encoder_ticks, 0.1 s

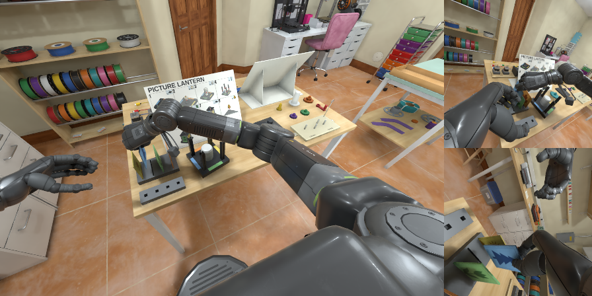R joints 65 14 -66 83 64 -51 -47, 552 91 1023, 55 12 -83, -11 99 7, 0, tips 14 42 124, 18 55 125, 5 53 124, -10 42 56, -22 42 51. L joints 13 66 -9 122 95 -47 43, 402 197 1110, -7 -82 -57, -100 9 0, 50, tips 15 -14 124, 21 -79 126, 4 -79 125, -12 -80 122, -28 -82 109. Torso joints 376. Base. Head -23 48. Camera 66 -27 1466, 61 -26 -75, -38 -92 0
2787,2210,1298,2993,2778,1466,1519,0,14,42,124,18,55,125,5,53,124,-10,42,56,-22,42,51,2199,2796,1950,3439,3126,1508,2539,50,15,-14,124,21,-79,126,4,-79,125,-12,-80,122,-28,-82,109,376,0,0,2048,1792,2595

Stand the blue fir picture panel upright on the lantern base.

2831,2254,1335,3041,2855,1405,1490,0,17,76,107,20,35,116,5,39,116,-11,42,57,-22,42,51,2199,2796,1950,3440,3125,1508,2540,50,15,-14,124,21,-79,126,4,-80,125,-12,-80,122,-28,-83,109,376,0,0,2048,1792,2595
